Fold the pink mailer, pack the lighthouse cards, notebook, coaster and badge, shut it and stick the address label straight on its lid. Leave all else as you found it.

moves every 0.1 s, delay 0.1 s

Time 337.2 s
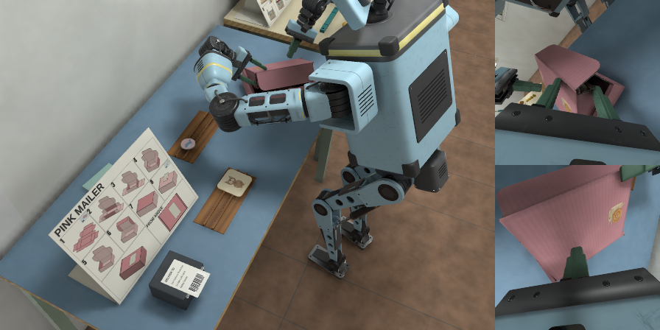C549 R535773619462588472408460501000e618697672 L507773590580560506445577468060e479743511

R489506493501499499500
R493508494
R496506496e492498496
hold
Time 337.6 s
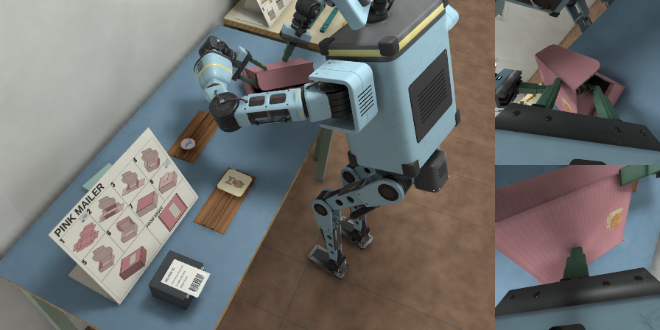C549 R531776617464589473407462499000e611698670 L507773590580560506445577468060e479743511

hold
hold
L490489493501497501490
L480479486502494502490
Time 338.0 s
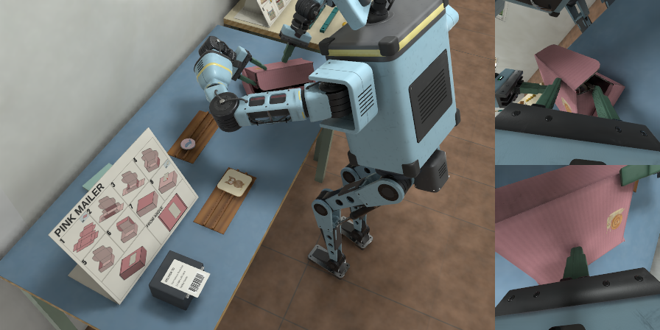C549 R530776616463589473408462499000e610697670 L507772590580560506445577468059e479743511

L482480487502493503464
L493489493502492503460
L505495494503490504500
L514499491503489504476
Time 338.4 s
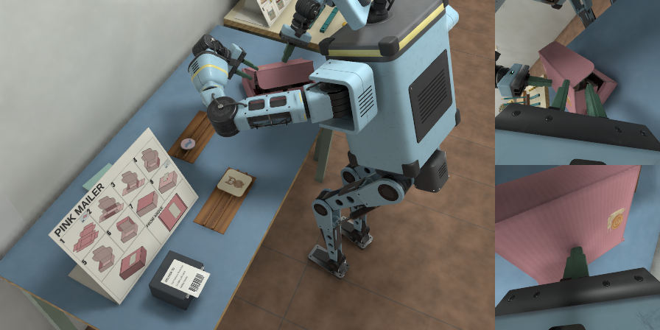C549 R530776616463589473408462499000e611697670 L501765585576563517445575464023e477740502

L520501488504489504500e503496462
L522501487504488504495
L522501490503488504500
L522502495503489504500
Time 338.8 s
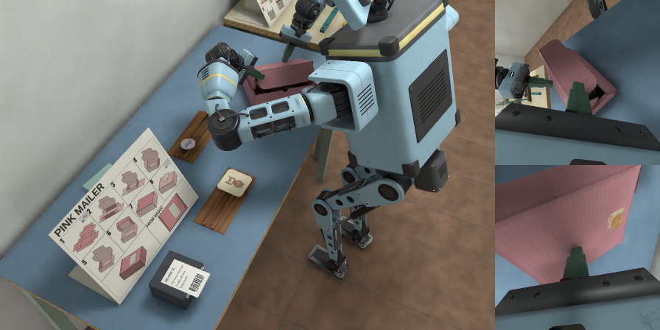C549 R530776616463589473408462499000e611697670 L510766580567566533447574458000e478738487

L523503502504490503500
L526506506503491503500
L529509511503491503500
L529509514503491503500
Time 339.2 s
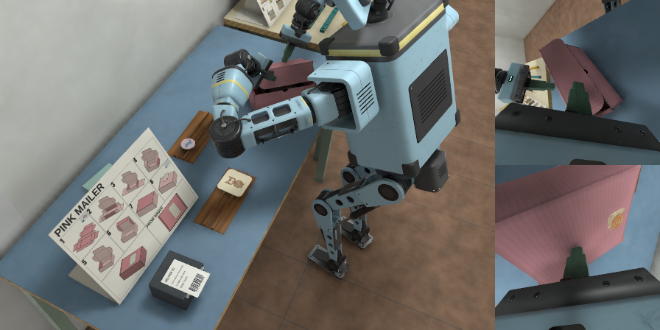C549 R530776616463589473408462499000e610697670 L521768581557568546450573454000e480738480

L522508514502495502500
L513509511
L505509508
L501508506
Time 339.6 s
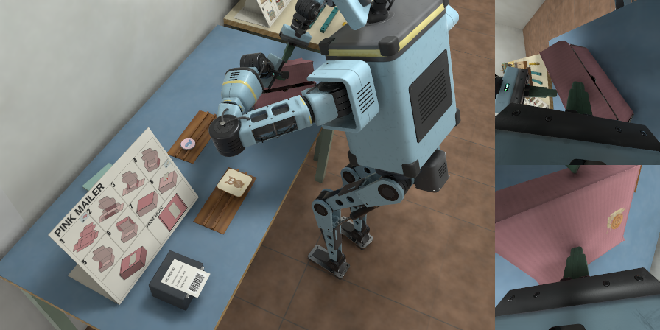C549 R531776616463589473408462499000e610697670 L529771586553568551451573453000e480741484

L500507505
L499507505e499500504
L498506505
L498505505
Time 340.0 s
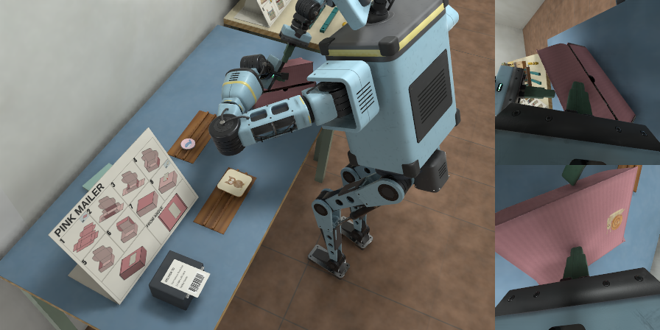C549 R531776616463589473408462499000e610697670 L529774588553568551451573453000e480742486

L499505505
L499504505
L499503505
L499503504
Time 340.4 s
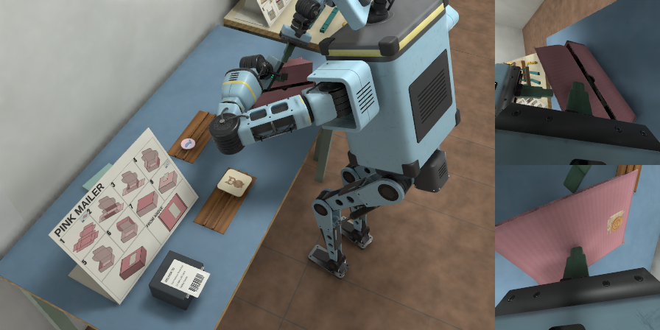C549 R530776616463589473408462499000e610697670 L528776590553568551451573453000e480743488

L499502503
L499501502
hold
hold
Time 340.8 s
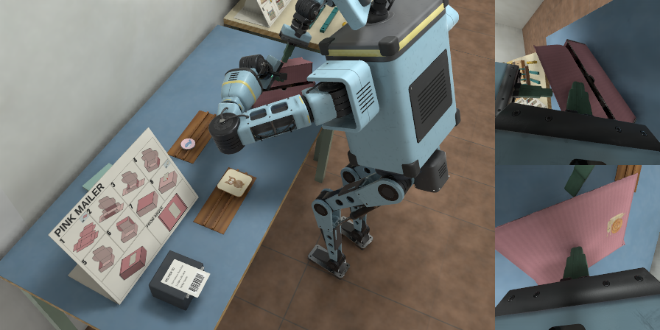C549 R530776616463589473408462499000e610697670 L528777591553568551451573453000e480743489

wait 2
L499501502
L499502503
hold
L500502502
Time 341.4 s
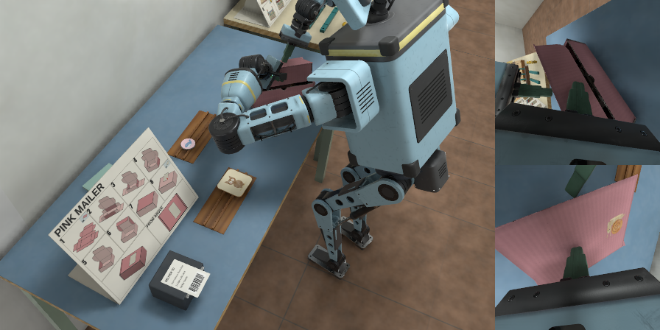C549 R530776616463589473408462499000e610697670 L528777591553568551451573453000e480744489

R500501499 L500503502
R500502498 L500504501
R500503498 L500505500
R500504498 L500506500
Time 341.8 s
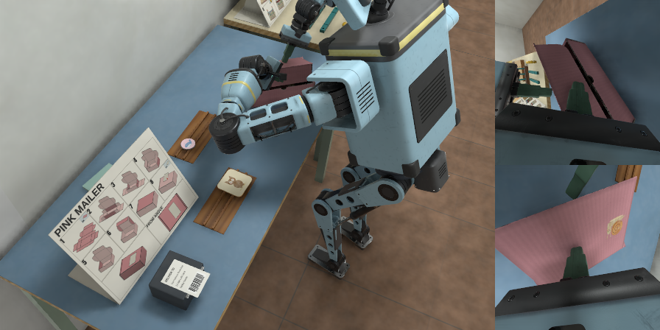C549 R531776616463589473408462499000e610697670 L528778592553568551451573453000e480744489

R500504498 L500506500
R500504498 L500506499
R500504499 L500506499
R500504499 L500506499
